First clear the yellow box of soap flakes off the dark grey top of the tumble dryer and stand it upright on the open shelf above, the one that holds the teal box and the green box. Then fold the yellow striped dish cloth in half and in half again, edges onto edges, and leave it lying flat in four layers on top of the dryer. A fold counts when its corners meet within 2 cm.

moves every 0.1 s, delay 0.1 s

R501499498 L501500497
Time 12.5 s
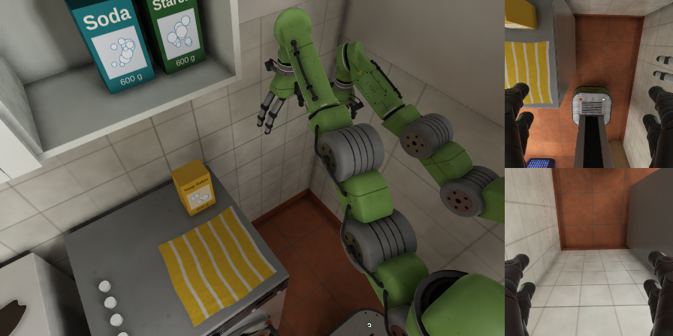C551 R568685454500600500417500444126t518426647i518574647m482574647r482426647e610642392 L520644416500600500583500556126t518574647i518426647m482426647r482574647e545607347

L497503499502499501500
L492508501504498504500
L486516503506497507500
L483524506508496510500
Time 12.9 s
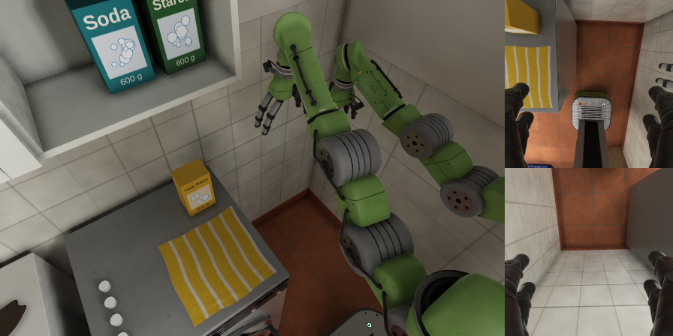C551 R568685454500600500417500444126t518426647i518574647m482574647r482426647e610642392 L517647417496600504582501558126t518574647i518426647m482426647r482574647e544611347

L481531507508496513500
L482535507508495516500
L484537507508495517500
L486538507507495517500
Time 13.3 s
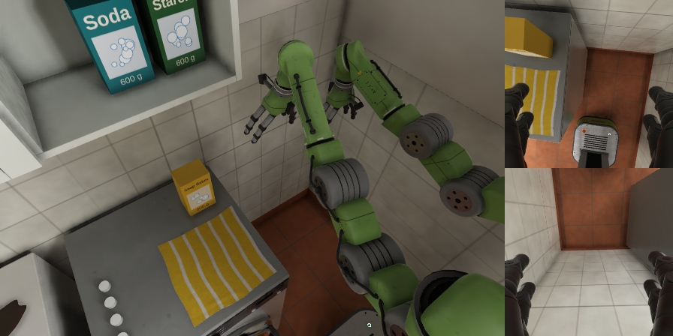C551 R568685454500600500417500444126t518426647i518574647m482574647r482426647e610642392 L508660422476596515576509564126t518574647i518426647m482426647r482574647e545633347

L487537507507495517500e511548496
L486538506507495517500
L486540502509496517500
L486542496510496516500
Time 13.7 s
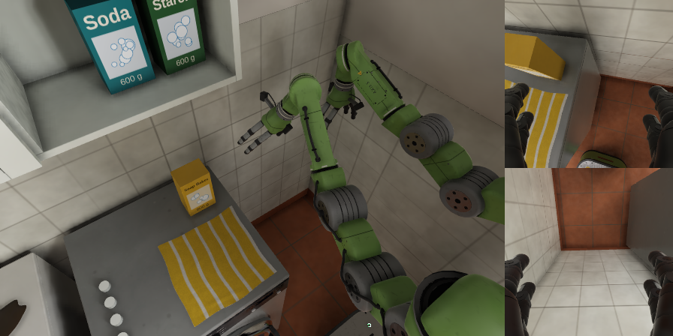C551 R568685454500600500417500444126t518426647i518574647m482574647r482426647e610642392 L501676425453585522568520571126t518574647i518426647m482426647r482574647e550656346

L487542490512496514500
L488541486514497513500
L489540483515498513500
L490537483515498512500
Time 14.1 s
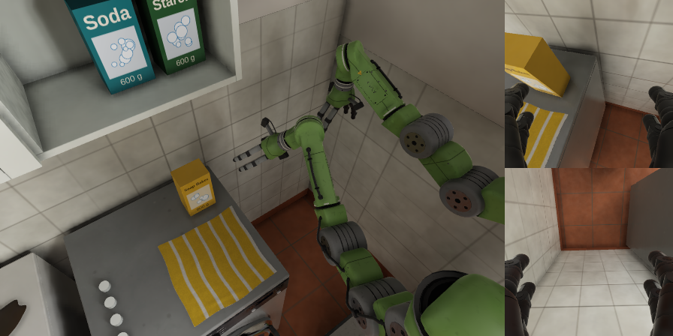C551 R568685454500600500417500444126t518426647i518574647m482574647r482426647e610642392 L495694422436569534560518578126t518574647i518426647m482426647r482574647e554681335

L490535484515498512500
L490533485515499512500
L490532484515500512500
L489530483515500512500
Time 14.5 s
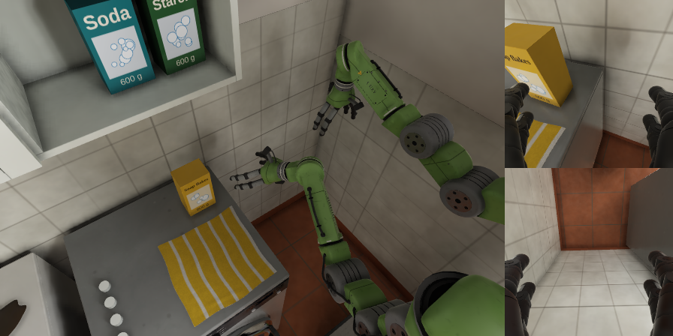C551 R568685454500600500417500444126t518426647i518574647m482574647r482426647e610642392 L491708416425548545556510582126t518574647i518426647m482426647r482574647e558700318

L486529482515501513500
L483526480515501514500
L479523476514502513500
L474520472514503513500
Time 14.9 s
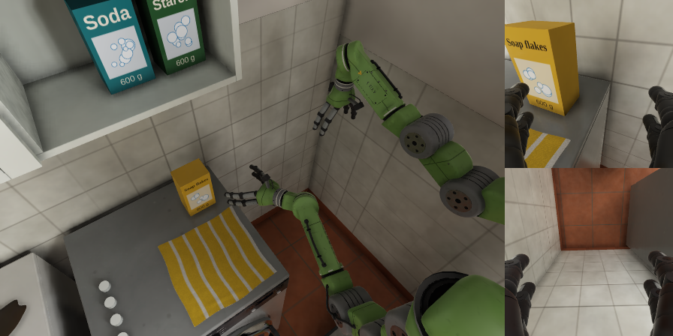C551 R568685454500600500417500444126t518426647i518574647m482574647r482426647e610642392 L484718408419523554556502583126t518574647i518426647m482426647r482574647e561711303

L468515469513505513500
L464508467510508512500
L465502470507510509500
L470497478503511505500
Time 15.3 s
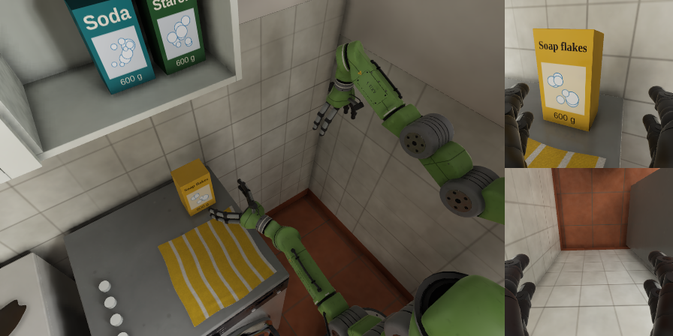C551 R568685454500600500417500444126t518426647i518574647m482574647r482426647e610642392 L471723396423499564564498577126t518574647i518426647m482426647r482574647e561716291

L473495484500512502500
L479489490500512501500
L486489495499510500500e488497502
L489491499496509498500e488496504
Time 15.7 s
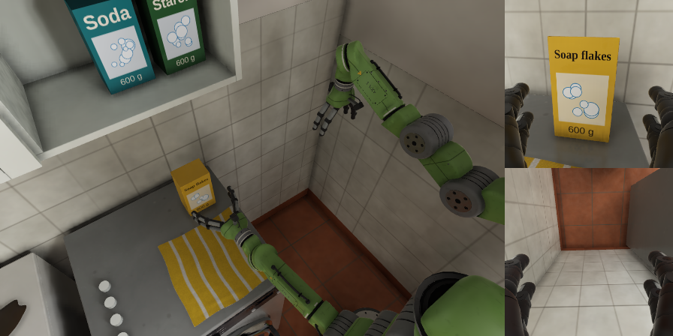C551 R568685454500600500417500444126t518426647i518574647m482574647r482426647e610642392 L460720390435496576576500565126t518574647i518426647m482426647r482574647e557717288

L491493501495508496500e487495505
L492492502495506496500e487495506
L494494502496504496500e489496506
L497497501
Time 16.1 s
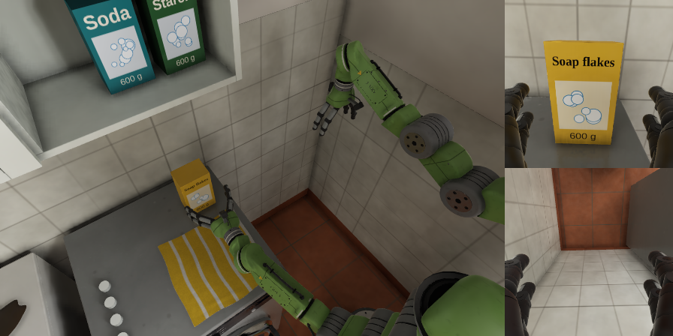C551 R568685454500600500417500444126t518426647i518574647m482574647r482426647e610642392 L457718391443505582582500557126t518574647i518426647m482426647r482574647e552715290

L500498500499501499500
hold
hold
hold
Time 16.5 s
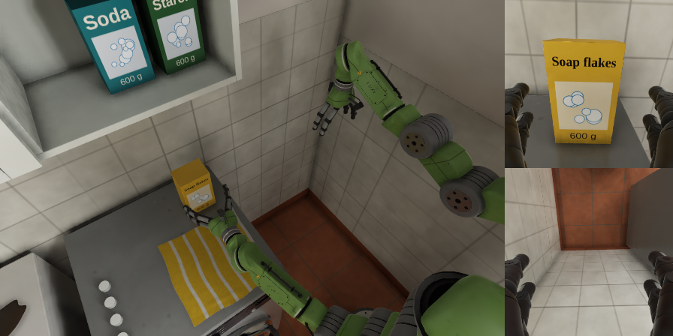C551 R568685454500600500417500444126t518426647i518574647m482574647r482426647e610642392 L456717392444507583583500556126t518574647i518426647m482426647r482574647e551715290

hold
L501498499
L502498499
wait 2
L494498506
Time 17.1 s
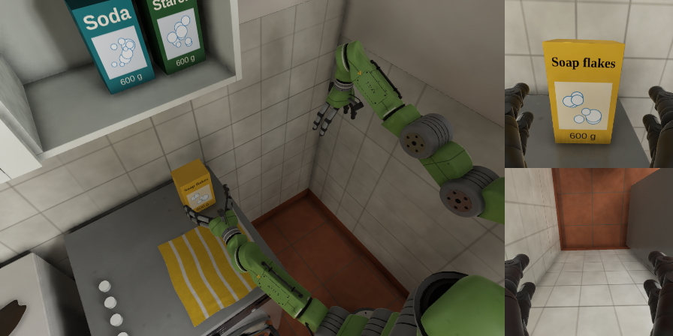C551 R568685454500600500417500444126t518426647i518574647m482574647r482426647e610642392 L456717392444507583583500556126t518574647i518426647m482426647r482574647e551715290

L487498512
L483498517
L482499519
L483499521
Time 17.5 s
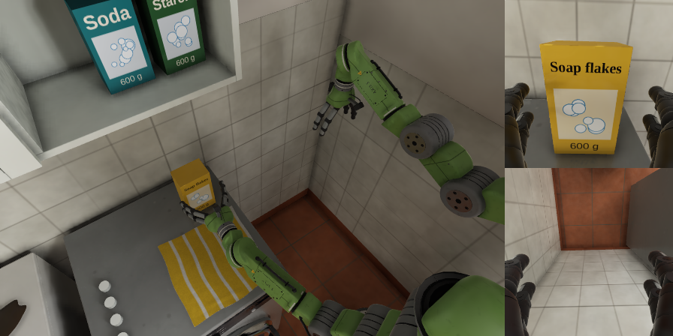C551 R568685454500600500417500444126t518426647i518574647m482574647r482426647e610642392 L452717396445507583583500556126t518574647i518426647m482426647r482574647e546713295

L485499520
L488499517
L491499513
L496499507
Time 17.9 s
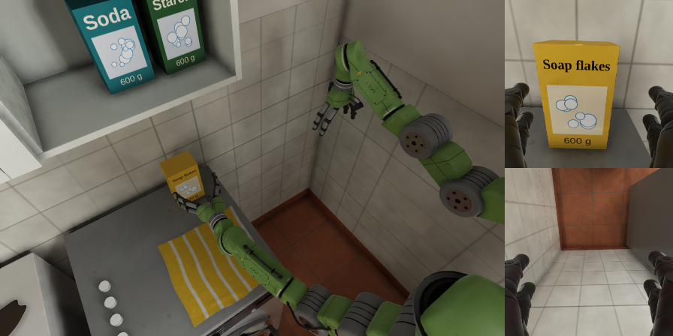C551 R568685454500600500417500444126t518426647i518574647m482574647r482426647e610642392 L445717405445507583583500556126t518574647i518426647m482426647r482574647e538708302

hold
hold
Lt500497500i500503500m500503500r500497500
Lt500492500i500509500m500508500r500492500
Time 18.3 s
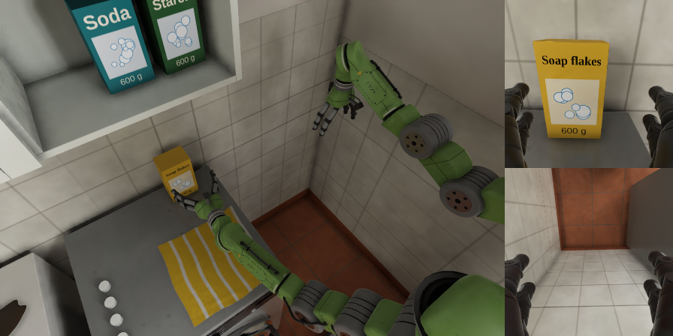C551 R568685454500600500417500444126t518426647i518574647m482574647r482426647e610642392 L443717407444507583583500556126t518574647i518426647m482426647r482574647e537706304

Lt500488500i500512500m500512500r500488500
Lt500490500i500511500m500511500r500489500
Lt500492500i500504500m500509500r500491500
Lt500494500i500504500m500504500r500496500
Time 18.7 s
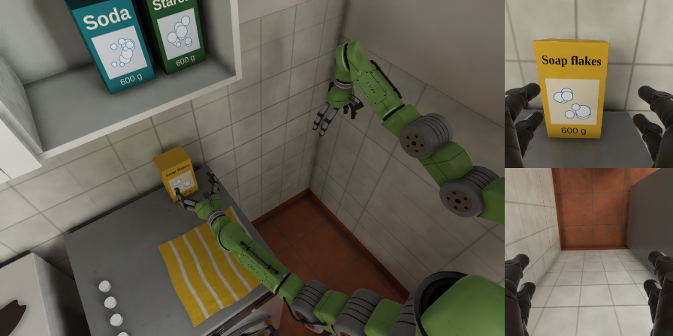C551 R568685454500600500417500444126t518426647i518574647m482574647r482426647e610642392 L443717407444507583583500556105t518561647i518439647m482439647r482561647e537706304

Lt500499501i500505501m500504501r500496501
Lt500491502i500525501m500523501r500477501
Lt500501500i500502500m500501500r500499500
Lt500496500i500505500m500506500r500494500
